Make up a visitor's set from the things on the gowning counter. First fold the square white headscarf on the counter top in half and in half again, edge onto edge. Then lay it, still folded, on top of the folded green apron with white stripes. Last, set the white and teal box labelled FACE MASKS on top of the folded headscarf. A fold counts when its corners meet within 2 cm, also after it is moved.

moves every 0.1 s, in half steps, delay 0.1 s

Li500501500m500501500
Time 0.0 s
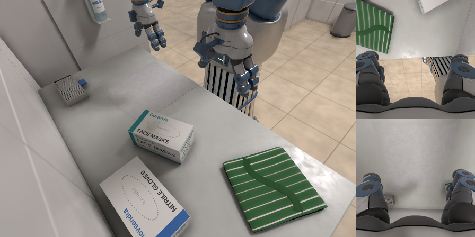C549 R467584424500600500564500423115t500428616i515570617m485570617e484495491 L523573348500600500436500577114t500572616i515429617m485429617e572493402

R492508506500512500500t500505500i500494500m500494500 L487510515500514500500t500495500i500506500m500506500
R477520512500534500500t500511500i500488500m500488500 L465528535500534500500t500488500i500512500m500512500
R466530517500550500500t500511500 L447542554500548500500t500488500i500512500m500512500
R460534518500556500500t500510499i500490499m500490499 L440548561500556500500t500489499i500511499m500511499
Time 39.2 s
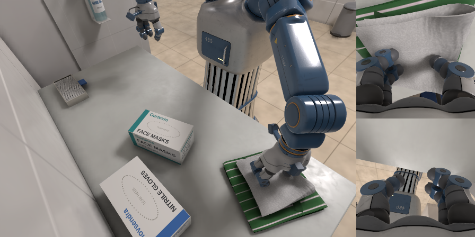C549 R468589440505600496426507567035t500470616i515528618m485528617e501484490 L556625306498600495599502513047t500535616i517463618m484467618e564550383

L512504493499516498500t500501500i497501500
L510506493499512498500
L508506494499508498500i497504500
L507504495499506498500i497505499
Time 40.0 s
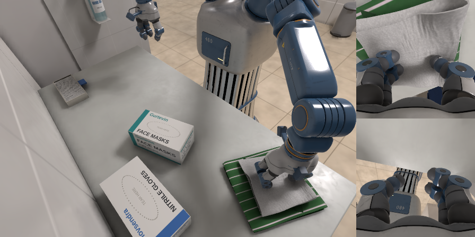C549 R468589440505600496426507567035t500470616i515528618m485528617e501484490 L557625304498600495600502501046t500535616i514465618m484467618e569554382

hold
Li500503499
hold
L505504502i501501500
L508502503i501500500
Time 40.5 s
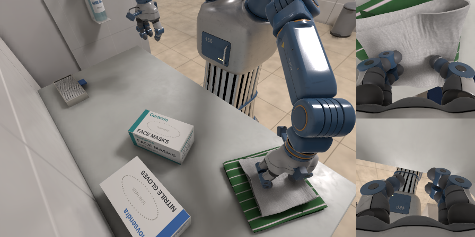C549 R468589440505600496426507567035t500470616i515528618m485528617e501484490 L558625304498600494600502501044t500535616i514469617m484467618e569554382

L513502505
L514502507500502500500i501499501
L515502509i502498501
L515502509500502500500
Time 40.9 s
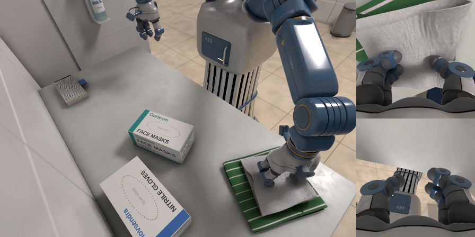C549 R468589440505600496426507567035t500470616i515528618m485528617e501484490 L559625305498600494600502500044t500534615i514469617m484467618e566551383

L512502508
Lt500503501i502499500
L506496504
L505484502
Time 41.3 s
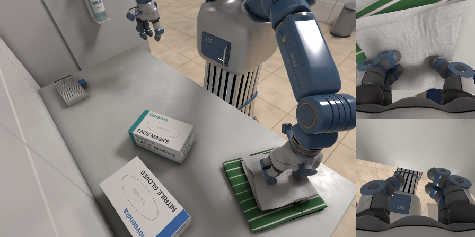C549 R468589440505600496426507567035t500470616i515528618m485528617e501484490 L561625306498600494600502499045t500534616i515467618m484467618e565548383

L502462504502500499500
L497440508504498500500t500499500i499500500
L496432521507494501500i499500500e491442508
L496438537507488501500
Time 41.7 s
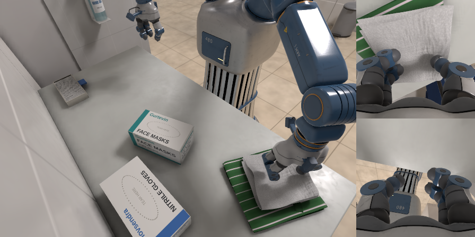C549 R468589440505600496426507567035t500470616i515528618m485528617e501484490 L561618307498600496600502500047t500536616i516467618m484467618e563542384

L496456535506490499500
hold
R500500500
L502502499
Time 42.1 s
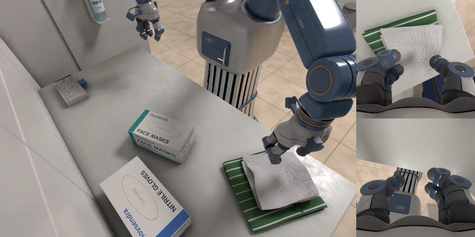C549 R468589440505600496426507567035t500470616i515528618m485528617e501484490 L560608313498600499600502506046t500535616i515467618m484467618e560531387

hold
L501502493495500509500
L503508481488502518500
L506516473483506525500
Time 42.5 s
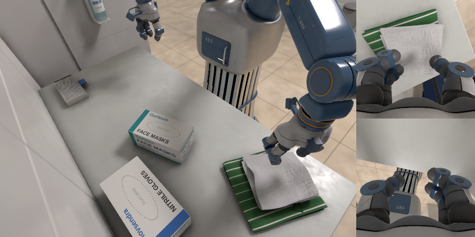C549 R468589440505600496426507567035t500470616i515528618m485528617e501484490 L560609312496600498600504506046t500535616i515467618m484467618e560531387

L506518473482506528500
L505518476483504527500
L503524477486504523500
L503532481489502516500
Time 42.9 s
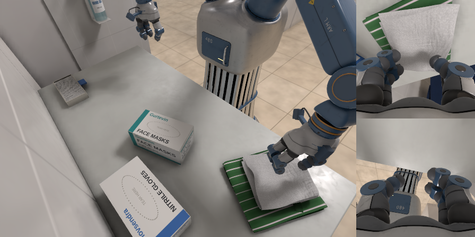C549 R468589440505600496426507567035t500470616i515528618m485528617e500484490 L561613307476596487597524500046t500535616i515467618m484467618e567530384

L503540488
L501536493
L499530498
L500518496
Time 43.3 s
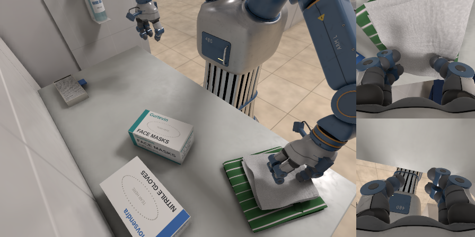C549 R468589440505600496426507567035t500470616i515528618m485528617e500484490 L562621303470594483595530498046t500535616i515467618m484467618e571536382

L499508492
L498502486
L496502482
L496502482
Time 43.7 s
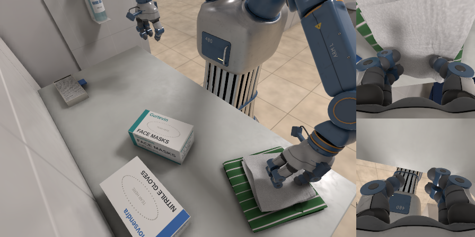C549 R468589440505600496426507567035t500470616i515528618m485528617e501484490 L562623302470594482595530498045t500534616i515467618m484467618e572540381

L497500484t500501500
L499502487
L500502491
L499500494t500502500
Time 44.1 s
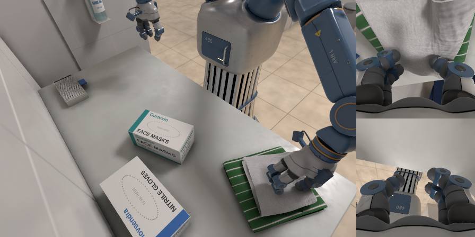C549 R468589440505600496426507567035t500470616i515528618m485528617e500484490 L561623298470594482595530498045t500534616i515467618m484467618e574545380

hold
hold
hold
L503500501
L504496500
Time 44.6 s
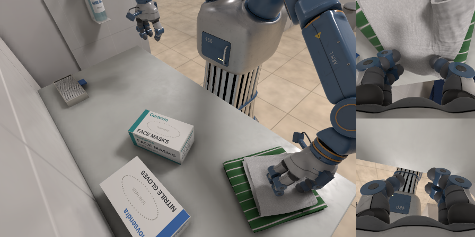C549 R468589440505600496426507567035t500470616i515528618m485528617e500484490 L561623298470594482595530498045t500535615i515467618m484467618e575547380

L506490499t500502501
L509482500
L508470503
L505456507t500499500
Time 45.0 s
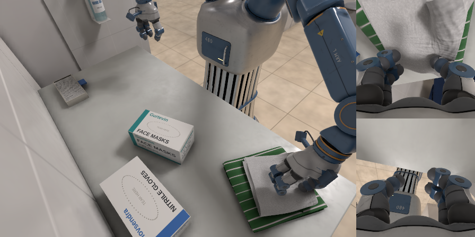C549 R468589440505600496426507567035t500470616i515528618m485528617e501484490 L562621298470594482595530498046t500536616i515467618m484467618e575544380

L501448517506500489500
L497448528514496477500
L489462540517490475500
L489478551517486475500
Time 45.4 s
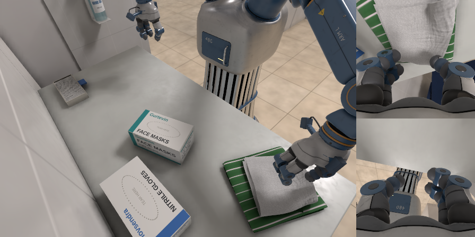C549 R468589440505600496426507567035t500470616i515528618m485528617e501484490 L562611301478597486597522501046t500535616i515467618m484467618e570536382

L491488559518486477500
L490490557516486478500
L494494536511492486500
hold
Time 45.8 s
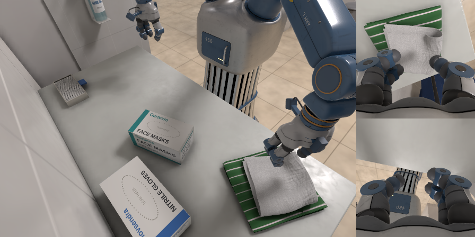C549 R468589440505600496426507567035t500470616i515528618m485528617e501484490 L560607313496600498599504513046t500535616i515467618m484467618e559530388

L503502501
L503500501500500500500
hold
L498498501
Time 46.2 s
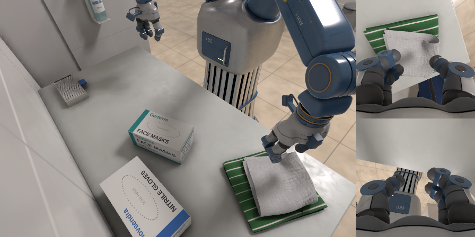C549 R468589440505600496426507567035t500470616i515528618m485528617e501484490 L560607314498600500599502514046t500535616i515467618m484467618e558530388

hold
hold
hold
L500502500
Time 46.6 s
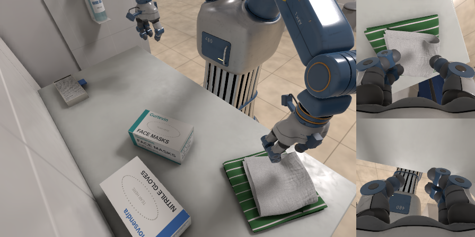C549 R468589440505600496426507567035t500470616i515528618m485528617e500484490 L560607314498600500599502514046t500535616i515467618m484467618e558530388

hold
hold
hold
hold
L493520488497506499500
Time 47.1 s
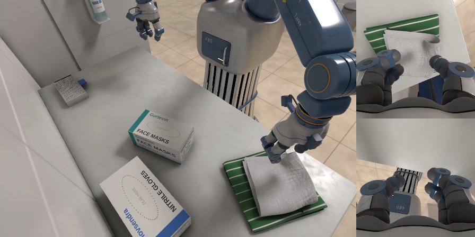C549 R468589440505600496426507567035t500470616i515528618m485528617e500484490 L560608314498600500599502514046t500535616i515467618m484467618e558530388

L486542473496512500500
L485554470496514500500
L487554475496512500500
L492546486497508499500
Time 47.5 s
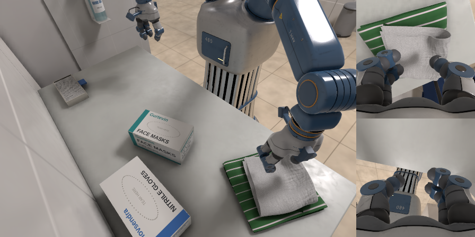C549 R468589440505600496426507567035t500470616i515528618m485528617e500484490 L557615309499600498600501507046t500535616i515467618m484467618e561540385

L498536495
L499530498
L500524500
L499512503498502501500
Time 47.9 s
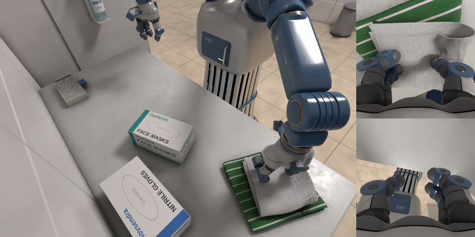C549 R468589440505600496426507567035t500470616i515528618m485528617e501484490 L556624307499600497600501503046t500535616i515467618m484467618e564549383

L496504506500506500500
L495504509500510500500
L494504511500512500500
L494504511500510500500m501500500
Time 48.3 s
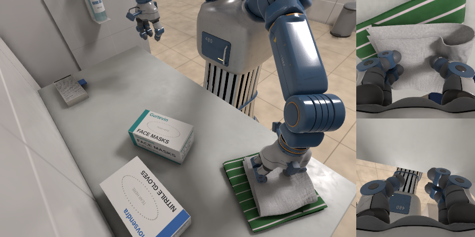C549 R468589440505600496426507567035t500470616i515528618m485528617e500484490 L555625308499600496600501499045t500535616i514468617m484467618e562548384

L495504509502506499500i503498501
L496504506
hold
L499504503500502500500i503497501
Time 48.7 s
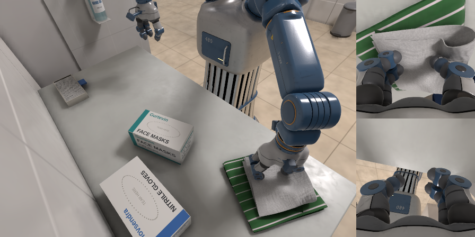C549 R468589440505600496426507567035t500470616i515528618m485528617e500484490 L554625309499600496600501494045t500535616i514468617m485467618e561547385

Lt500499500i504497501
hold
L499504503499500498500i504496501
L499500503489498494500
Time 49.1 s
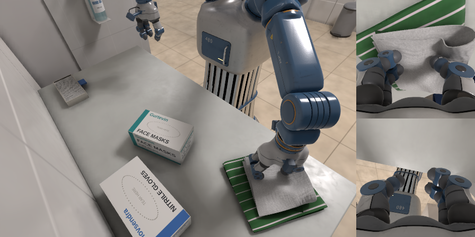C549 R468589440505600496426507567035t500470616i515528618m485528617e501484490 L554625309499600496600501494045t500535616i515468617m485467618e560547385

L500498504480494489500e452456525
L500498511485484491500i503496501
L503500512494476496500
L504504509499474498500i502495501
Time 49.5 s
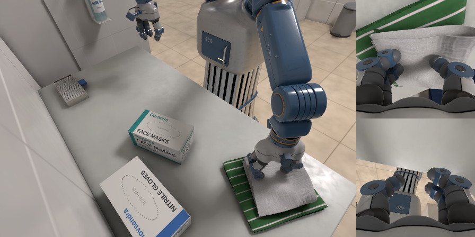C549 R468589440505600496426507567035t500470616i515528618m485528617e500484490 L554625310504599486600496500044t500534616i516468617m485467618e553540389

L503504507501480497500
L502502505499488498500i501496501
L501502502500496500500
hold
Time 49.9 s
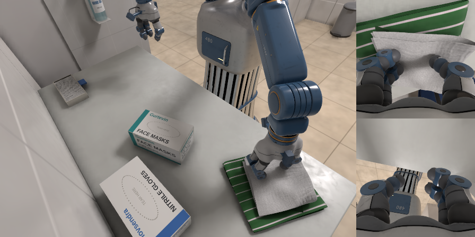C549 R468589440505600496426507567035t500470616i515528618m485528617e500484490 L555625311507599486599495514045t500534616i516467617m485467618e551540390

hold
Lt500509500i500496502
Lt500522501
Lt500515502
